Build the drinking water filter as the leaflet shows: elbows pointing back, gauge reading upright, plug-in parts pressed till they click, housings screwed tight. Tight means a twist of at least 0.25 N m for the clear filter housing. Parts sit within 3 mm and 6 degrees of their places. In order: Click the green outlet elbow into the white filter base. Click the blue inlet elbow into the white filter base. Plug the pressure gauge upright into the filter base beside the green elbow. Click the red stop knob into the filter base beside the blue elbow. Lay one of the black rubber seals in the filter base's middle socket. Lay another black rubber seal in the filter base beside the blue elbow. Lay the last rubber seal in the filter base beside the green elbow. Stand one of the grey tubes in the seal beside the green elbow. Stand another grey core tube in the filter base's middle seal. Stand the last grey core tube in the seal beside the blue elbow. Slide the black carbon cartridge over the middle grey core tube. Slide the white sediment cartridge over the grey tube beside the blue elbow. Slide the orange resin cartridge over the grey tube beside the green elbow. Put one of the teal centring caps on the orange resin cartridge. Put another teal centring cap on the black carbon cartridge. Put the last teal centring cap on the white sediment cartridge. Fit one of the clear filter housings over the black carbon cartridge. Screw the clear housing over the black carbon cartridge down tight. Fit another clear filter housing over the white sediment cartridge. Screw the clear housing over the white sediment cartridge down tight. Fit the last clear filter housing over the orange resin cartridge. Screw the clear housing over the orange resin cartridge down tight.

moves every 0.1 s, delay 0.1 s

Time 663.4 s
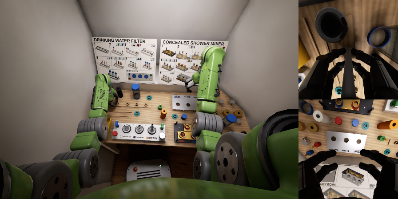C559 R568656359500600500400500491053t519466634i518534633m482534633r482465634e553617287 L431700360500600500521500598010t518513647i518487647m482494647r482508647e441624283

L500471499t500490496i500514494m500513493r500488493
L501465498i500514494r500488494
L504461495
L514464486499501500500
L525472475
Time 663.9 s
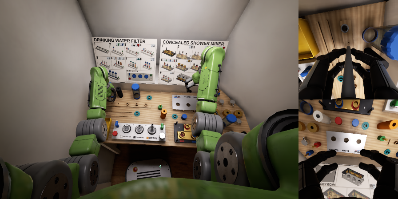C559 R568656359500600500400500491053t519466634i518534633m482534633r482465634e553617287 L432683359500600500521500598007t518512646i518489646m482495646r482507646e442622280

L534483466499502500500
L539492462
L541499459499502500500
L541503459499502500500
L541504460499502500500
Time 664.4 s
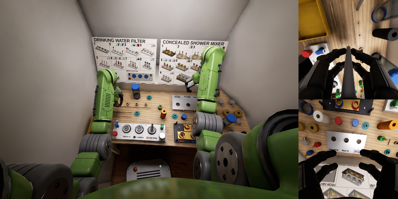C559 R568656359500600500400500491053t519466634i518534633m482534633r482465634e553617287 L451677341499600501524500597007t518512646i518489646m482495646r482507646e449627262

L541503461499502499500
L541503460499502499500
L540505460
L540509460499502500500
L539514461
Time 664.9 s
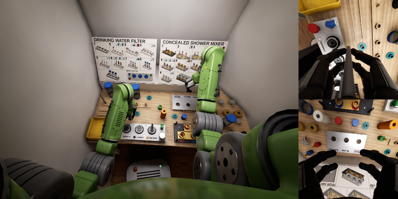C559 R568656359500600500400500491053t519466634i518534633m482534633r482465634e553617287 L473679321499600500527500596006t518512646i518489646m482495646r482507646e451630246

L533522467499502499500
L525528475
L514525486
L505519494
L500511498
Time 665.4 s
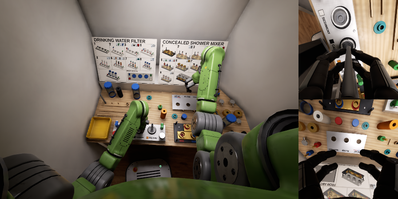C559 R568656359500600500400500491053t519466634i518534633m482534633r482465634e553617287 L486690309499600499529501596006t518512646i518489646m482495646r482507646e450635240

L500504499
hold
hold
hold
L499502498
L499504498
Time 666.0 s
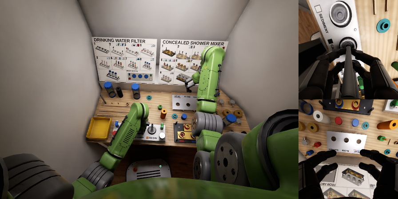C559 R568656359500600500400500491053t519466634i518534633m482534633r482465634e553617287 L486692308500600499530501596006t518512646i518489646m482495646r482507646e450635240

L500506498
L500506498
L499506499
L499506499
L499505498
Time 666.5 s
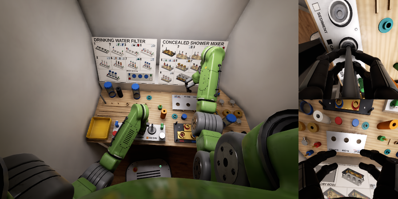C559 R568656359500600500400500491053t519466634i518534633m482534633r482465634e553617288 L486695308500600500530500596006t518511646i518489646m482495646r482507646e450636240

hold
hold
hold
hold
hold
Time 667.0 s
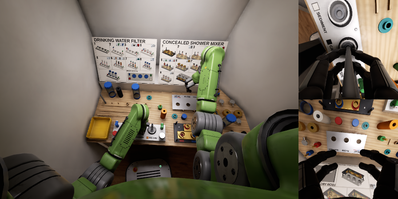C559 R568656359500600500400500491053t519466634i518534633m482534633r482465634e553617288 L486695309499600500529500596006t518511646i518489646m482495646r482507646e450636240

L498503498
L498501498
hold
L498502498
L497502497
L496502497
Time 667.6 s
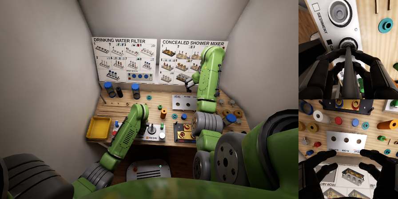C559 R568656359500600500400500491053t519466634i518534633m482534633r482465634e553617287 L486695308500600500530500596006t518511646i518489646m482495646r482507646e449636240

L497503497
L499503499
L500502499
hold
hold
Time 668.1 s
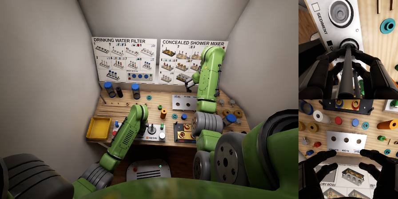C559 R568656359500600500400500491053t519466634i518534633m482534633r482465634e553617287 L485696308499600499530501596006t518512646i518489646m482495646r482507646e449636239

hold
hold
L500501499499500503500
L501503499499500504500
L501505499499500503500
L500505499
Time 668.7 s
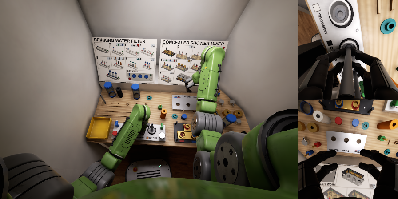C559 R568656359500600500400500491053t519466634i518534633m482534633r482465634e553617287 L486697308495600498530503595006t518512646i518489646m482495646r482507646e450636241

hold
L499504498
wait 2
L499502498t500493497i500509497m500508496r500491496
L499500498t500495498i500507498m500506497r500494498
L499498498t500496498i500505498m500505498r500495498
